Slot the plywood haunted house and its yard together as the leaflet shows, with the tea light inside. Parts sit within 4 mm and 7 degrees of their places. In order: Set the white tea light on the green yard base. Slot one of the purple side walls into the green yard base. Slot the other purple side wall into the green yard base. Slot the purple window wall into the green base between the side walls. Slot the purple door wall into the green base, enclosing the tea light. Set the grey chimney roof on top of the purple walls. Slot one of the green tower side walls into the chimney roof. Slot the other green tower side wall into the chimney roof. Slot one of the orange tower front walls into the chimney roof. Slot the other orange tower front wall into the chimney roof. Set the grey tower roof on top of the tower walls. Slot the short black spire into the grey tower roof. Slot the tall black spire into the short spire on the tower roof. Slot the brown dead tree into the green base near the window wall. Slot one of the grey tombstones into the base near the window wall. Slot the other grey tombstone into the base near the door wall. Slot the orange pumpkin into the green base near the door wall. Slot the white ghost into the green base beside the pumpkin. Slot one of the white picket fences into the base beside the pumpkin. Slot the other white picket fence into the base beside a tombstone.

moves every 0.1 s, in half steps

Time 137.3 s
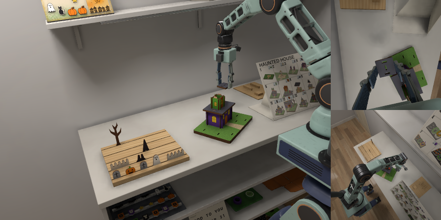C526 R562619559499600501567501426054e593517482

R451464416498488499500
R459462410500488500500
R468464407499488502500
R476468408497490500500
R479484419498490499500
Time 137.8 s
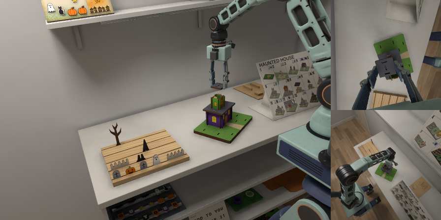C526 R551610534499600501575501434054e595506464

R480500433498490499500
R487516460497492500500
R495524485
R498524496
R500518497
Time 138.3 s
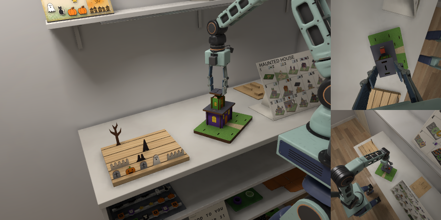C526 R548613524499600500579500438054e596504461

R500508500
hold
hold
hold
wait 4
R497504500501498498500
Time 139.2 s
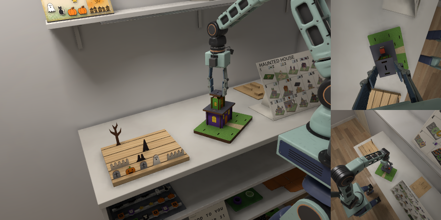C526 R548614524499600500579501438054e596505461

R497506500
R498510499
R500510500
R500512500
R500512500
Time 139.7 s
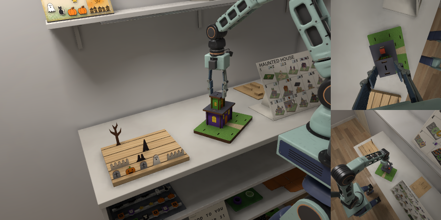C526 R548617524500600500579500439054e595505462

R500512500
hold
hold
hold
R500500500500500500500
hold
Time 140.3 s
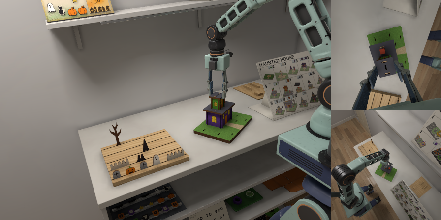C526 R548618524499600500579500439054e594506462

hold
hold
R500500500500500500514
R500500500500500500510
hold
hold
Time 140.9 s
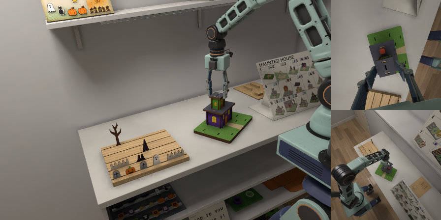C526 R548618524499600500579500439064e594506462

R500498500
R500484500500502500500
R497472497500504500460
R486468486500512500460
R472474468500520500461
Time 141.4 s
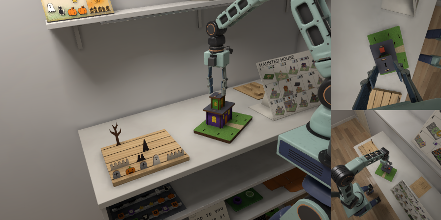C526 R547613523499600500576500435047e595504460

R454494445500522500500
R442512429500522500500
R434522423500520500500
R431530420500516500500
R436536421500516500500
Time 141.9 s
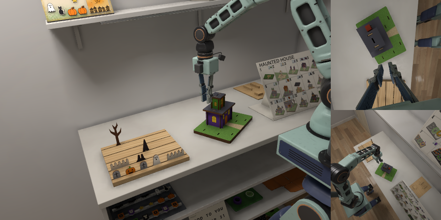C526 R531616505500600500562501422020e590505453

R437538426500518500500
R436544427499518502500
R441554431499520502500
R454564445499524502500
R469566463499522502500
